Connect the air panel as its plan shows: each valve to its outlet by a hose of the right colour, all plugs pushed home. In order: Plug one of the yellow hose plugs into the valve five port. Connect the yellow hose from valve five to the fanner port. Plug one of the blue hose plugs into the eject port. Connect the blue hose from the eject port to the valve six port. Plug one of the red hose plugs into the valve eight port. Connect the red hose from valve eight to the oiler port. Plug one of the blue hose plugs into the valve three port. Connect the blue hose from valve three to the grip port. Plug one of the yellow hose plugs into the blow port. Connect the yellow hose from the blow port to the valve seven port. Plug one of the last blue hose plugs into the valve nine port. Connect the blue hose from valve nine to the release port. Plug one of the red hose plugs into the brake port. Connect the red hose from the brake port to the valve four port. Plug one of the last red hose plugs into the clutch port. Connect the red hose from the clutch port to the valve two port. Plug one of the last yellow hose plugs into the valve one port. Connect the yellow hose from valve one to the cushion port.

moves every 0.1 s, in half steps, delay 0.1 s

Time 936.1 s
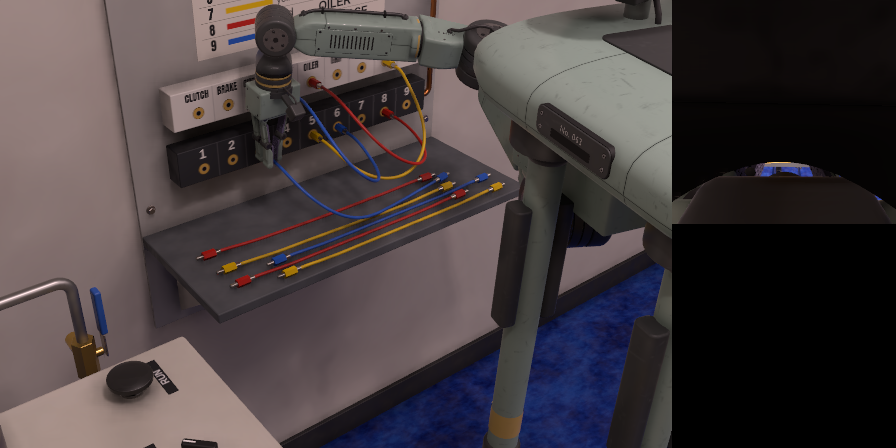C532 R474676596491599512581500559014e569627588

R493496512509500508500
R493496512
R490496515
R488496518
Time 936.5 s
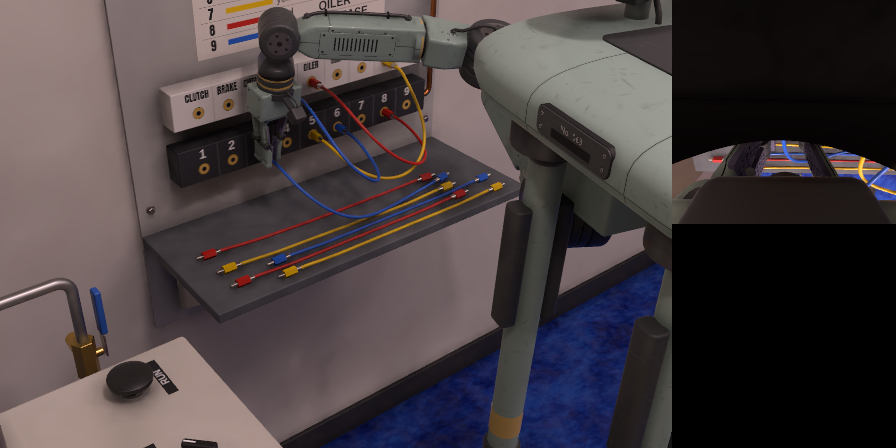C532 R473677596489598515580500560014e570627588

R488496518
hold
R490498515
hold
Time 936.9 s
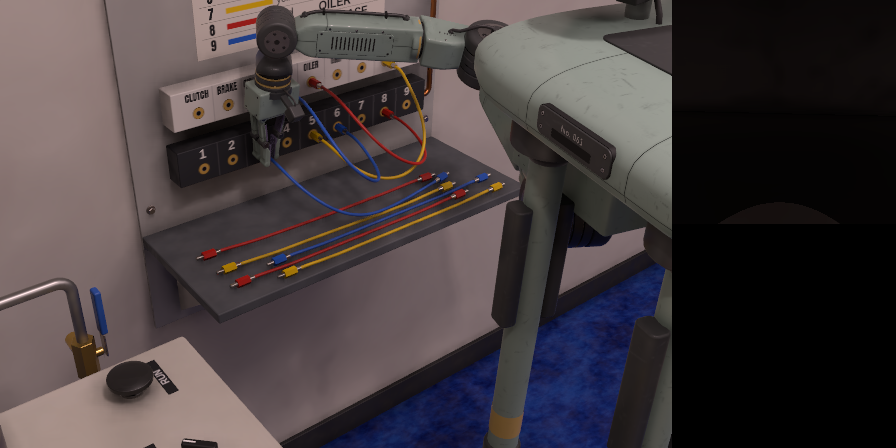C532 R472676598488598515580500560014e569627588

hold
R498500506503500503516
R500500500500500503500e508492499
R501500498e506492499
